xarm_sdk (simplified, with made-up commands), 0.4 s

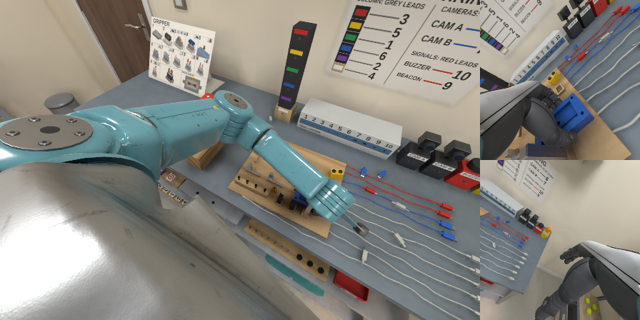R 369 -449 405, 0 0 -100, 100 0 0, 96, tips 15 -12 123, 21 106 124, 4 106 125. L 448 54 31, 0 0 -100, -96 -26 0, 56, tips 15 -10 125, 21 -82 125, 4 -80 126. Base. Head 45 52. Camera 98 53 570, 43 43 -79, 71 -71 0
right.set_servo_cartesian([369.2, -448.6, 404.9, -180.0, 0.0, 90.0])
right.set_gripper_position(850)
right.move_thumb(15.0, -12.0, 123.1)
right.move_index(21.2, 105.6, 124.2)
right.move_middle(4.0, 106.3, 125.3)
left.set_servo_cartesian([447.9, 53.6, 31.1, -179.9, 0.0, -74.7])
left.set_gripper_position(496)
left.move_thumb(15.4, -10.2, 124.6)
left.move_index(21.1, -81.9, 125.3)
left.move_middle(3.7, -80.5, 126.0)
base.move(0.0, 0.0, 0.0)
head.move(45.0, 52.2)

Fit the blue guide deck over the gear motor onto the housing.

left.set_servo_cartesian([447.8, 53.6, 32.1, -179.9, 0.0, -74.7])
left.set_gripper_position(335)
left.move_thumb(16.4, -35.5, 120.6)
left.move_index(21.1, -65.7, 123.4)
left.move_middle(4.7, -72.8, 123.9)
